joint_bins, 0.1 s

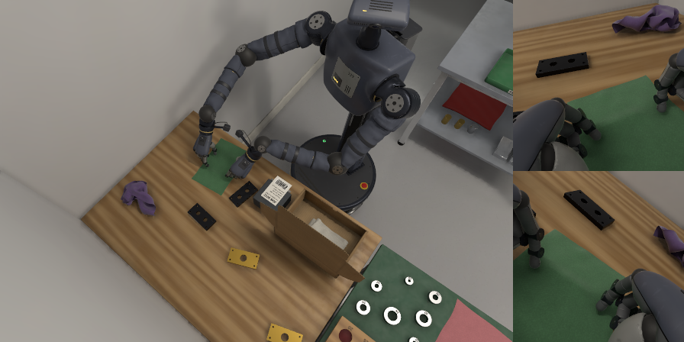R joints 63 33 -75 62 81 -43 -4, 675 -177 22, -7 12 -99, 87 49 -1, 33, tips 15 14 124, 15 80 126, 6 43 74, -10 40 66, -21 39 60. L joints 37 -1 -49 75 -2 -66 85, 626 -77 22, 17 -44 -88, -92 -39 1, 34, tips 15 -14 125, 15 -80 126, 6 -44 75, -10 -40 66, -21 -39 59. Torso joints 722. Base. Camera 854 594 1386, -21 -40 -89, -84 55 -5

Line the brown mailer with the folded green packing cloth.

128 128 128 128 128 128 128 88 128 128 128 128 128 128 128 128 128 128 128 128 128 128 128 128 128 128 127 128 129 128 89 128 128 128 128 128 128 128 128 128 128 128 128 128 128 128 128 128 128 128
